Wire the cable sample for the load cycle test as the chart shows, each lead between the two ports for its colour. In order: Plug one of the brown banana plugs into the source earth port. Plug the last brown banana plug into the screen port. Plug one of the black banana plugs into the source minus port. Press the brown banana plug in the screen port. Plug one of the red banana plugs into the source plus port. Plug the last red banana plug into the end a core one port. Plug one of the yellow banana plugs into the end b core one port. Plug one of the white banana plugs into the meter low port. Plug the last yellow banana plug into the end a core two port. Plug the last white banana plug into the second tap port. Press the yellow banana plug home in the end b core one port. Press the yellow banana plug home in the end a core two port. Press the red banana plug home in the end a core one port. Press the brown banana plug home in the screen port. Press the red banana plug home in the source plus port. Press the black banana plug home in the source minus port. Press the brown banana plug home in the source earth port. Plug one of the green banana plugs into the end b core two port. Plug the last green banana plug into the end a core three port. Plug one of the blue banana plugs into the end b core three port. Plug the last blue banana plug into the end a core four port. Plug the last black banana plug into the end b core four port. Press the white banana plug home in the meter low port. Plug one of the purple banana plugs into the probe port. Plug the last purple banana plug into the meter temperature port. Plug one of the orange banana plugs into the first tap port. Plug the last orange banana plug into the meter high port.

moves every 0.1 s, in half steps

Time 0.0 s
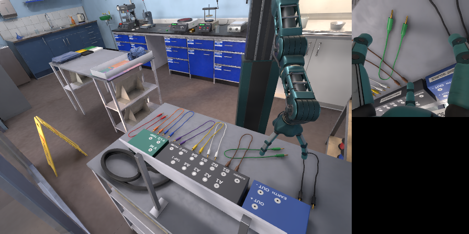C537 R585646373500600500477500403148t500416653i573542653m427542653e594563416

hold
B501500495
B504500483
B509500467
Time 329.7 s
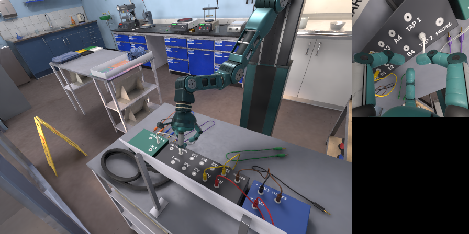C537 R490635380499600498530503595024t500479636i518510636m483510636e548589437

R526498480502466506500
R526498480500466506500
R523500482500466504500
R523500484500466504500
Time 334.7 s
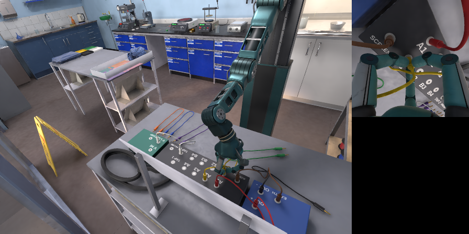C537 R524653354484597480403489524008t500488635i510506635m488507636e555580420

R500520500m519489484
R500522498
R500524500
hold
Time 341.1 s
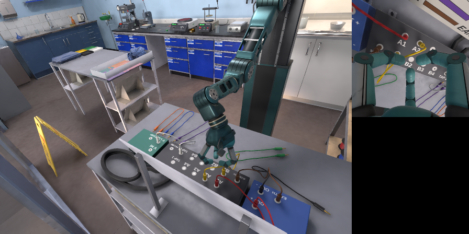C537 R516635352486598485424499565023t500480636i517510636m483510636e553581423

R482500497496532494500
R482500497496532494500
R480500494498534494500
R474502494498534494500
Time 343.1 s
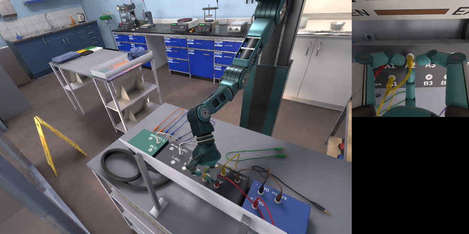C537 R505652349489599489462507592023t500480636i517510636m483510636e548588421

hold
R500500500
hold
hold
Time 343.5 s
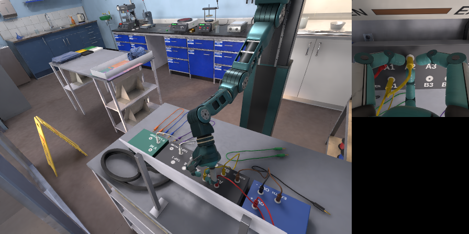C537 R505652349489599489462507592023t500480636i517510636m483510636e548591421

hold
Rt500505500i496498500m504498500
R502500500
Ri496498500m504498500
Rt500504500i496498500m504498500
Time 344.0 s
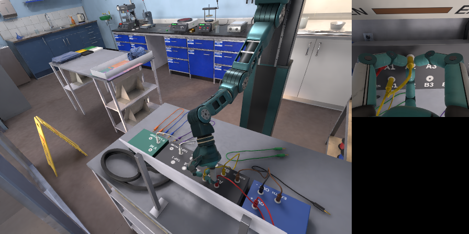C537 R505652349489599489462507592015t500485636i514508636m486508636e549591421

Ri496498500m504498500
Rt500504500i496498500m504498500
Rt500499500i499500500m501500500
Rt500504496i493496494m507496494
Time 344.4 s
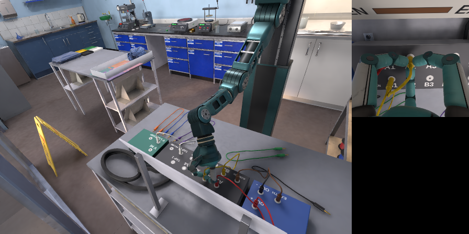C537 R505652349489599489462507592010t500486636i512507637m488507637e549591421

Rt500510492i486492487m514492487
Rt500514490i482489483m519489483
hold
Rt500512491i483490485
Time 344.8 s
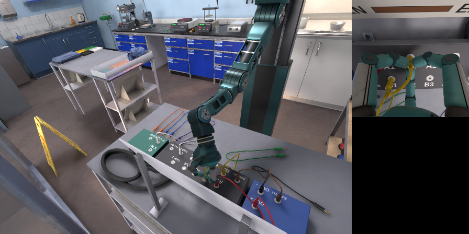C537 R505653350489599489462506592008t500488635i511506635m489506636e549591421

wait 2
R500502498m519489483
R500504498
R500506498
R500510500
R500512500
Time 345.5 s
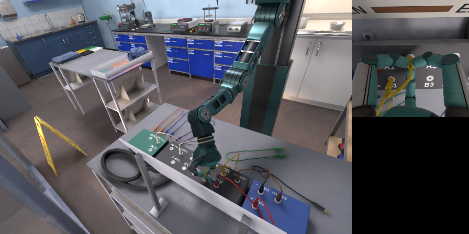C537 R505653350489599489462507592008t500488635i511506635m489506636e548591421

R500516500
R500518500
R500520500
R500522500
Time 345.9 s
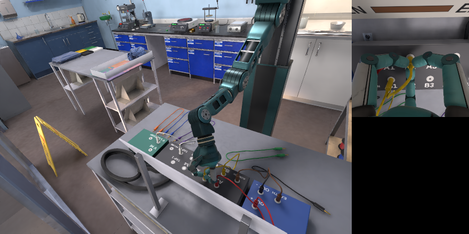C537 R505653350489599488462507592008t500488635i511506635m489506635e548591421

R500524500
R500522500
R500522500
hold
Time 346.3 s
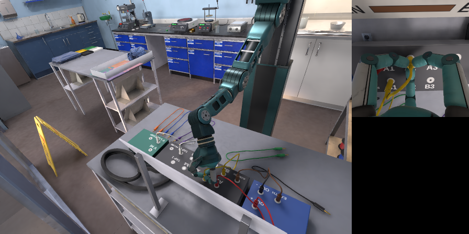C537 R505654350489599488462507592008t500488634i511506635m489506635e548590421

hold
R500518500
R500512502
R500502502
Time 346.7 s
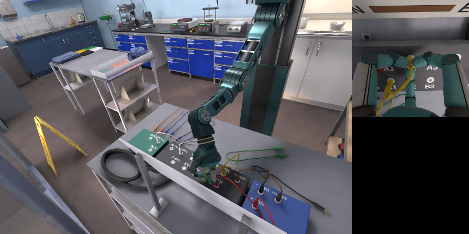C537 R505654350489599488462507592008t500488634i511506635m489506635e548591421

R500494502
hold
R500494500
hold
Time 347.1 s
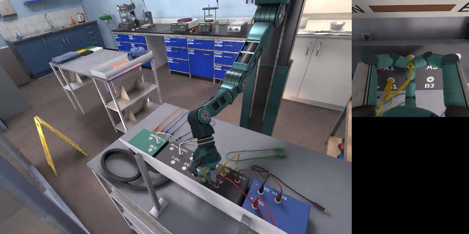C537 R505654350489599489462506592008t500488635i511506635m489506636e549592421

hold
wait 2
R500492500
R498490498
hold
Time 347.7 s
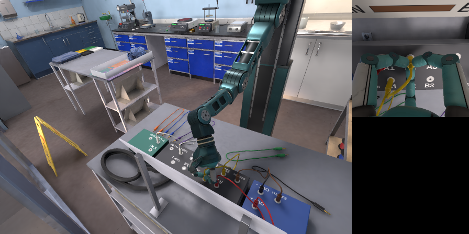C537 R505654350490599489462506592008t500488635i511506636m489506636e549592421

hold
R500494500t500510493i484491486m518490484
R498496500t500505497i492496494m509495493
Rt500499500i499500500m501500500
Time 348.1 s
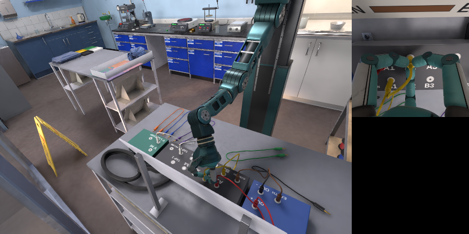C537 R505653350489599489462506592008t500488635i511506636m489506637e548591421

Ri501500500m499500500
R500498500t500498499i501501499m498501499
Rt500498499i502501499m498501499
Rt500496499i503502499m497502499
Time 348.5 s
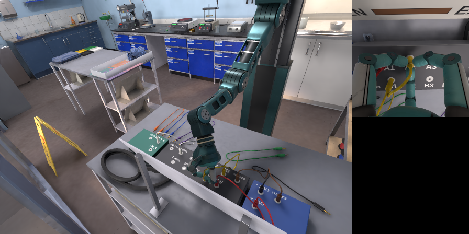C537 R505653349489599488462507592013t500485635i513507636m486508636e548591421

Rt500495501i505503501m496503500
hold
Rt500497501
R502504502
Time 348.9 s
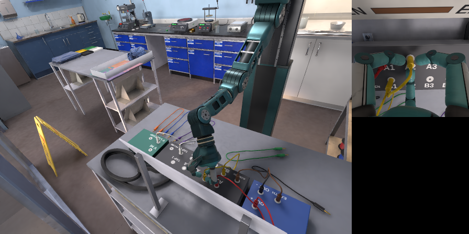C537 R505653349489599489462507592023t500480636i517510636m483510636e548591421

R502506502
hold
R500502500
Rt500500501
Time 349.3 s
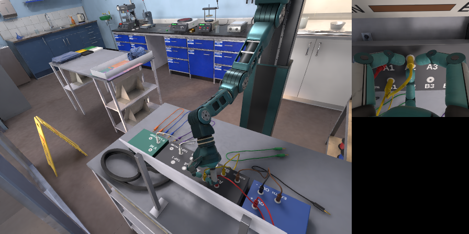C537 R505654350489599489462507592023t500480636i517510636m482510637e549592422

hold
hold
R500492500
R500480500
R502466500
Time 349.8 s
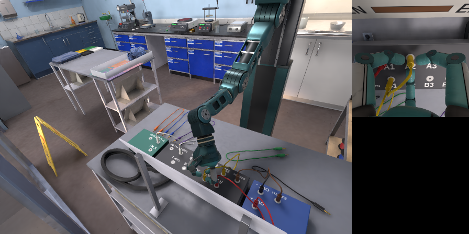C537 R505653350489599489462507592023t500480637i517510636m482510637e549592422

R502452500
R502446500500498500500
R502444500500496500500
R504454496502488502500
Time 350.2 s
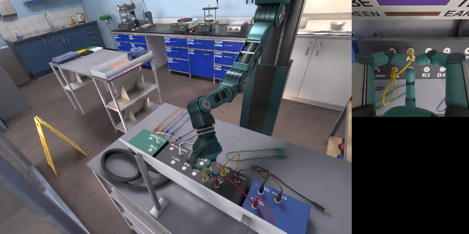C537 R506641350489599488461507592023t500480637i517510636m482510637e549592422

R509466493504478506500
R513478489503470508500
R515486489503468508500
R515492489503468508500
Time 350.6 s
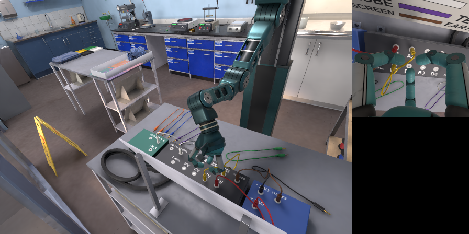C537 R508636348486598488444502583023t500480637i517510636m482510637e548589419

R513496491503468508500
R511498491503470508500
R511500491503470508500
R515502489503470510500
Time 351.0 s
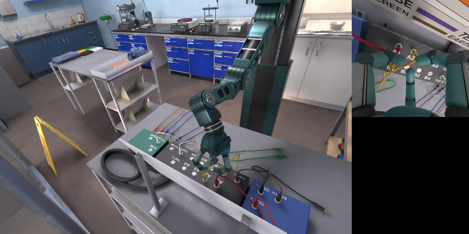C537 R510635346483598487426496567023t500480637i517510636m482510637e549585416

R517500485503468510500
R519504483503472508500
R519506485502480504500
R515504489500488502500
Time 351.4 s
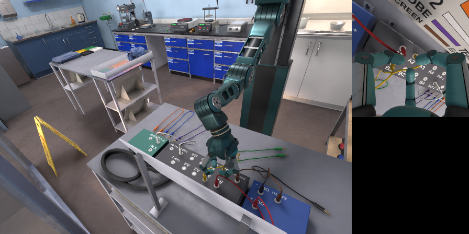C537 R514636342479597485415490551023t500480637i517510636m482510637e550582413

hold
R500500500
hold
hold
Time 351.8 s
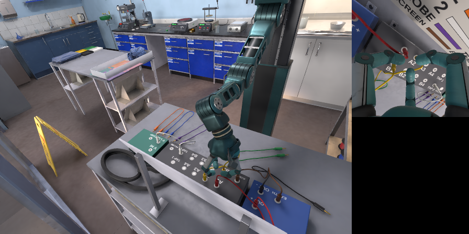C537 R515636342480597484414490549023t500480637i517510636m482510637e551582413

hold
hold
R498500500
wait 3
R500504500e500504498
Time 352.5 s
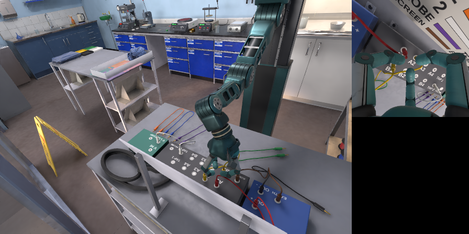C537 R514636342480597484414490549023t500480637i517510636m482510637e550582413

R500518500e500518498
R500536500e500534498
R500548500e502542500
R500552500e502542500
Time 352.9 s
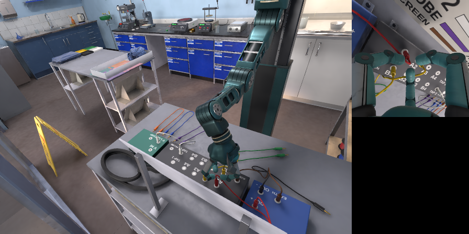C537 R515643341480597484414490549023t500480637i517510636m482510636e550588413

R500546500e500540500
R500540502t500500499e500540500
R498534502e500538500
R498522502e500532500
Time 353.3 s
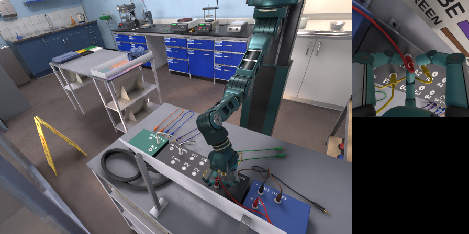C537 R515652342480597484414490549023t500480636i517510636m483510636e550596413

Re500516498
hold
Rt500500501
hold
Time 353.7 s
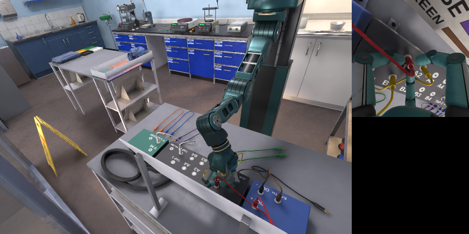C537 R515652342479597484414490549023t500480636i517510636m483510636e550598413

Rt500501500i499499500m501500500
Rt500505500i496497500m504498500
R500500498
Rt500504500i496497500m504498500
